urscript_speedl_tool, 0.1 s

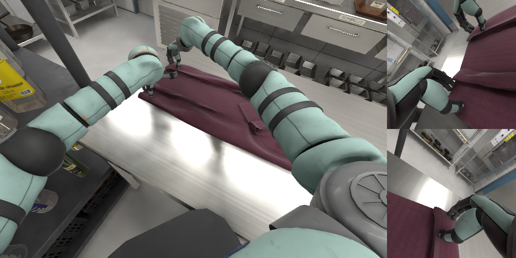R -47 435 614, 0 100 0, -62 0 78, 34, tips 13 16 104, 18 62 105, 4 63 105. L -133 436 442, 0 100 0, 47 0 -88, 34, tips 13 -17 104, 18 -63 105, 3 -63 105. Base. Head -24 46. Camera 460, 7 84 54, 100 -9 0

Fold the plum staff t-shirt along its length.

speedl(in_tool([0.000, -0.003, 0.023, 0.00, 0.00, 0.00]), a=5) # right
rq_move(149) # right
set_thumb([0.000, 0.000, 0.000]) # right
set_index([0.000, 0.000, 0.000]) # right
set_middle([0.000, 0.000, 0.000]) # right
speedl(in_tool([0.000, 0.000, 0.007, 0.00, 0.00, 0.00]), a=5) # left
rq_move(150) # left
set_thumb([0.000, 0.000, 0.000]) # left
set_index([0.000, 0.000, 0.000]) # left
set_middle([0.000, 0.000, 0.000]) # left
set_base([0.000, 0.000, 0.00])
set_head([0.00, 0.00])
